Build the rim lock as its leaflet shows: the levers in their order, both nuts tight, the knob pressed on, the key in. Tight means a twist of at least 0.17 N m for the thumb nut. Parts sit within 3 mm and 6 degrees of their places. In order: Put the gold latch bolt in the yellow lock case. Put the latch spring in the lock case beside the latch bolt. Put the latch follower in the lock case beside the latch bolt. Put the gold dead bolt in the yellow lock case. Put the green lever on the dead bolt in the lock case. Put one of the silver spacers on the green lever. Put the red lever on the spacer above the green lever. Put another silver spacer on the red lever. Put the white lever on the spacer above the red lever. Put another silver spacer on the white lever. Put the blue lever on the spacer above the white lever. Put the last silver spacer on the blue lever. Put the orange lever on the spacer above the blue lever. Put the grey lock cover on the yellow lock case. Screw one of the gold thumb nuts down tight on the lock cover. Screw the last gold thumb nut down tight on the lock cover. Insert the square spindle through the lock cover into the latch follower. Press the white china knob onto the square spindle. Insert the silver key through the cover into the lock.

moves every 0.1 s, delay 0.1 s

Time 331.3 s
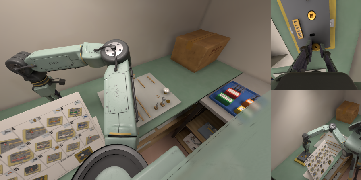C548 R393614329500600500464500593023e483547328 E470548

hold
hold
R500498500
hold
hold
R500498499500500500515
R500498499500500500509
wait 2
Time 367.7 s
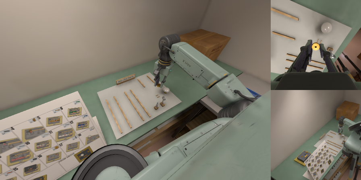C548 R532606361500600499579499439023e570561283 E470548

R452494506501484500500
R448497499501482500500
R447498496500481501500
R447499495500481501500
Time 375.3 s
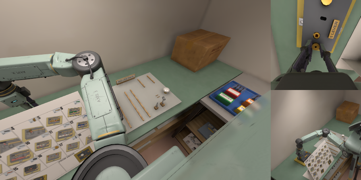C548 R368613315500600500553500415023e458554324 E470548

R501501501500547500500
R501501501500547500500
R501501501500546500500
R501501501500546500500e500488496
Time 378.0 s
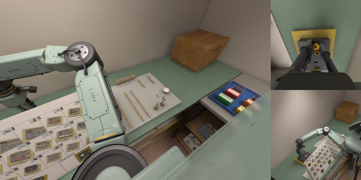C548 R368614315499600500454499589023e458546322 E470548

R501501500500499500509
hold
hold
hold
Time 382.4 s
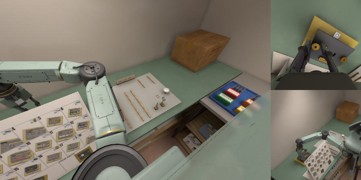C548 R368614315499600500553500585028e457566327 E470548

hold
hold
hold
R500500501500500500493
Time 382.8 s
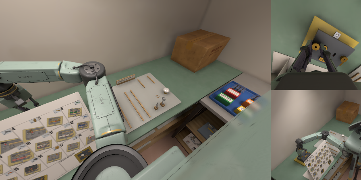C548 R368614315499600500553500585023e457566327 E470548

R500500501500500500504
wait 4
R500500500500506500500
R500500500500515500500
R500500500500528500500
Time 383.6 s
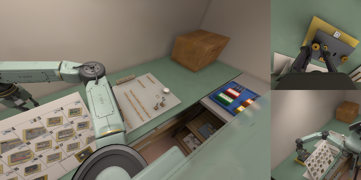C548 R368614315500600500561500579023e457566327 E470548

R500500501500538500500
R500500501500546500500
R500500501500549500500
R500500501500550500500
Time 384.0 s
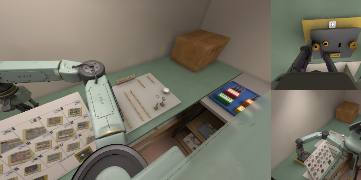C548 R368614315500600500596500529023e457565327 E470548

R500500501500550500500e501499500
R500500501500550500500
R501500501500550500500
R501500501500551500500
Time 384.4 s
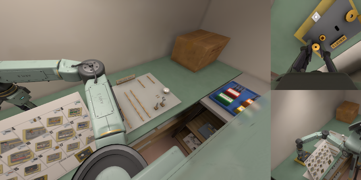C548 R368614315500600500591500459023e457563326 E470548

R501500501500551500500
R501500501500550500500
R501500501500551500500
R501500501500552499500
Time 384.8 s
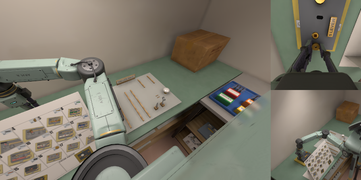C548 R368614315499600500541500409023e458561326 E470548

R501500501500552499500
R501500501500550500500
R501500501500551500500
R501500501500552500500
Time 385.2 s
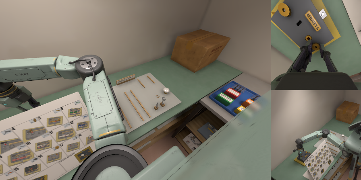C548 R368614315499600500470500405023e458558326 E470548

R501500501500551499500
R501500501500551500500
R501499501500551500500
R501499501500552500500
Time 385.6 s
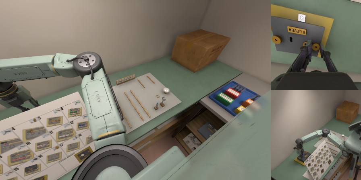C548 R368614315499600500414500449023e458555325 E470548

R501499500500552500500e500494498
R501499500500550500500
R501499500499551500500
R501499500499551500500
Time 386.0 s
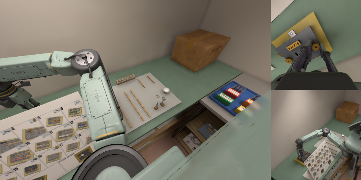C548 R368614314499600500402499520023e458552324 E470548

R501499500500550500500
R501499500500548500500
R501499500500544500500
R501499500500534500500
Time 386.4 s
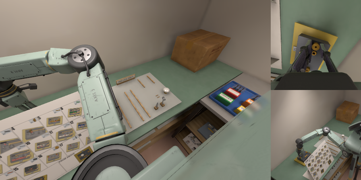C548 R368614315499600500436499577023e458548322 E470548

R501499500500522500500
R501499500500511500500
hold
hold
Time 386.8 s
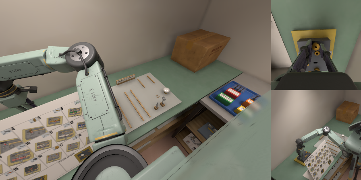C548 R368614315499600500454499589023e458546322 E470548

hold
hold
R501499500500499500514
R501499500500499499509
hold
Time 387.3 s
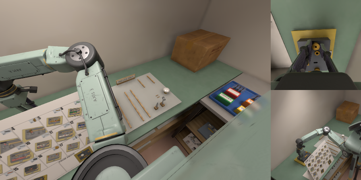C548 R368614315500600500453499588030e458546322 E470548

R499501500500500500500
hold
R500500500
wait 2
R500500500500493500500
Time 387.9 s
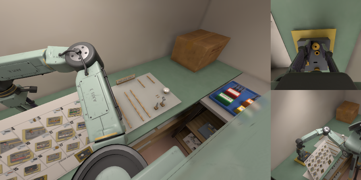C548 R368614315500600500453499588032e458546322 E470548

R500500500500484500500
R500500500500471500500
R500500500500459500500
R500500500500451500500
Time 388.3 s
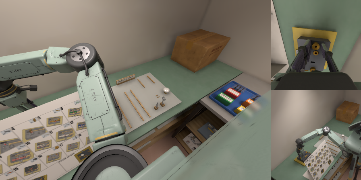C548 R368614315499600500429499570032e458549323 E470548

R500500500500448500500
R500500500500446500500
R500500500501445500500
R500501500501445500500
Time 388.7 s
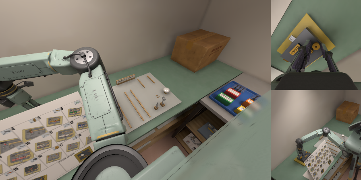C548 R368614315499600500400499503032e458553324 E470548

R500500500500446500500
R500500500500446499500
R500500500500445500500
R500500500500445500500
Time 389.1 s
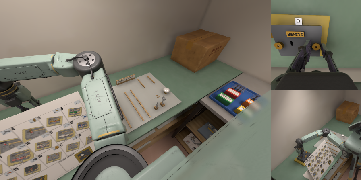C548 R368614315500600500427500431032e458556325 E470548

R500500500500446500500
R500500500501445500500
R500500500501446500500
R500501500500445500500
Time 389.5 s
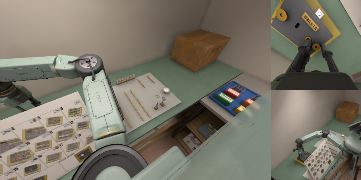C548 R368614315500600500496500400032e458559326 E470548

R500500500500445500500
R500500500500445500500
R500500500500445499500
R500500500500444499500
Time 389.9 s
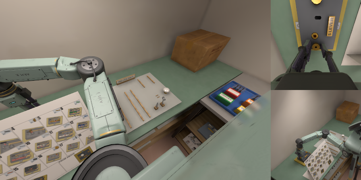C548 R368614315500600500568500427032e457562326 E470548

R500500500501446500500
R500500500500447500500
R500500499500445500500
R500500499500445500500e499508501
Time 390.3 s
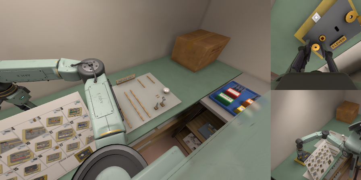C548 R368614315500600500600500495032e457564326 E470548

R500500500500445500500
R500500501500449500500
R500500500500453500500
R500500500501464500500
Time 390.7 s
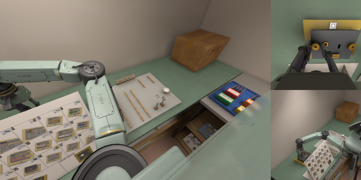C548 R368614315500600500576500565032e457566327 E470548

R500500500501477500500
R500500500500488500500
hold
hold
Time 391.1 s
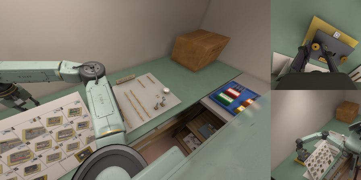C548 R368614315500600500553500585032e457566327 E470548

R500500500500500500485
hold
hold
hold
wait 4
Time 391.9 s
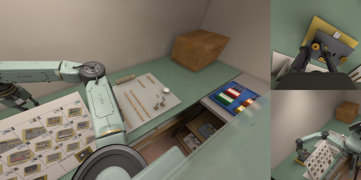C548 R368614315499600500553500585024e457566327 E470548

hold
hold
R500500500500500500493
R500500500500500500504
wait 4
R500500500500506500500
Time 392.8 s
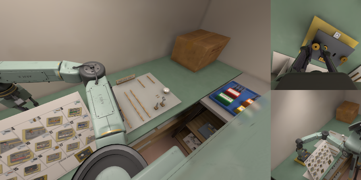C548 R368614315499600500553500585023e457566327 E470548

R500500500500515500500
R500500500500528500500
R500500500500538500500
R500500500500546500500
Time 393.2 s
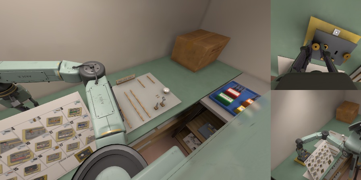C548 R368614315500600500575500566023e457565327 E470548

R500500500500549500500
R500500501500551500500
R500500501500551500500
R501500501500551500500e501499500
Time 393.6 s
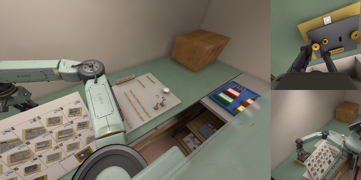C548 R368614315500600500600500503023e457563326 E470548

R501500501500550500500
R501500501500551500500
R501500501500550500500
R501500501500552500500
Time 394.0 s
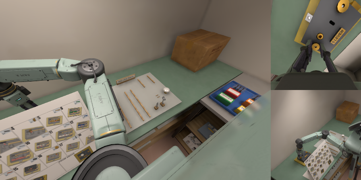C548 R368614315500600500577500436023e457562326 E470548

R501500501500551500500
R501500501500551500500
R501500501500550500500
R501500501500550500500
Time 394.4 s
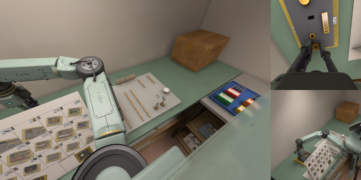C548 R368614315499600500515500401023e458559326 E470548

R501500501500551499500
R501499501500551499500
R501499501500551500500
R501500501500552500500
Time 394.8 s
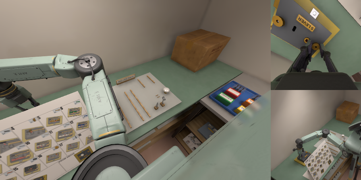C548 R368614315500600500445500416023e458556325 E470548

R501500501500551500500
R501500501500551500500e501495499
R501500500500551500500
R501499500500550500500
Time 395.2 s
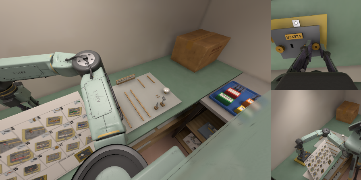C548 R368614315500600500404500474023e458554324 E470548

R501499500500552500500
R501499500500551500500
R501499500500550500500
R501499500500548500500
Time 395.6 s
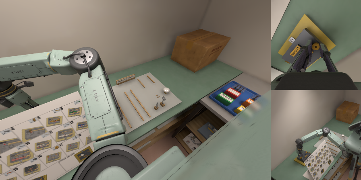C548 R368614314500600500411499545023e458550323 E470548

R501499500500544500500
R501499500500533500500
R501499500500522500500
R501499500500511500500
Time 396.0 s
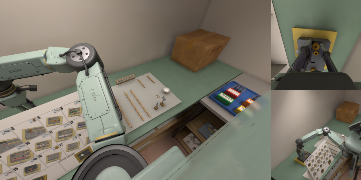C548 R368614315500600500448499585023e458547322 E470548

hold
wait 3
R501499500500499500514
R501499500500499500509
hold
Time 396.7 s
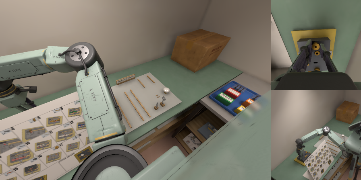C548 R368614315499600500454499589023e458546322 E470548

hold
hold
hold
hold
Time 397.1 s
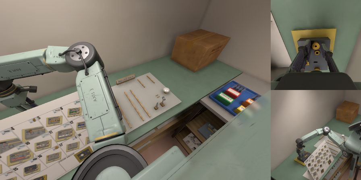C548 R368614315500600500453499588032e458546322 E470548

hold
R500500500500493500500
R500500500500485500500
R500500500500472500500
R500500500500460500500
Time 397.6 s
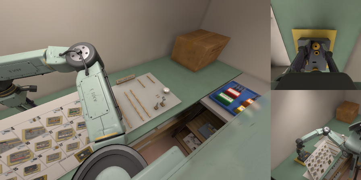C548 R368614315499600500441499581032e458547322 E470548

R500500500500452500500
R500500500500448500500
R500500500500446500500
R500500500501448500500
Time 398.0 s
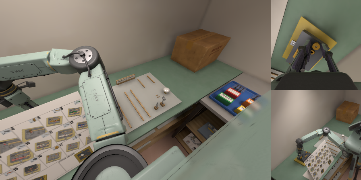C548 R368614314499600500403500524032e458551324 E470548

R500501500501448500500
R500500500500447500500
R500500500500447499500
R500500500500447500500
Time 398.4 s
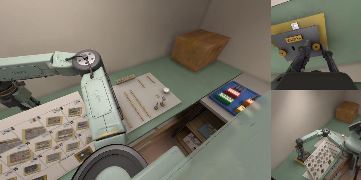C548 R368614315500600500413499451032e458555325 E470548

R499500500500447500500
R500500500500446500500
R500500500501448500500
R500500500501448500500
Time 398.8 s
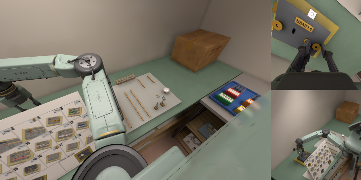C548 R368614315500600500471500404032e458558325 E470548

R500501500500447500500
R500501500500447500500
R500500500500446500500
R500499500500448499500
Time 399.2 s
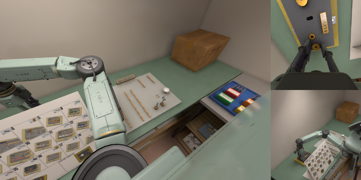C548 R368614315499600500545501411032e458561326 E470548

R500500500500448499500
R500500500500446500500
R500500500500446500500
R500500500501447500500
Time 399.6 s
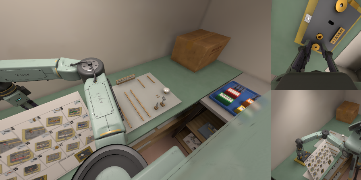C548 R368614315500600500594500466032e457563326 E470548

R500500499500450500500
R500500500500454500500
R500500501500465500500
R500500500500478500500
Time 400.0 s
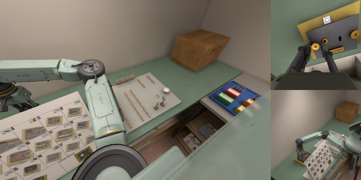C548 R368614315500600500594500533032e457564326 E470548

R500500500500489500500
hold
hold
R500500500500500500475
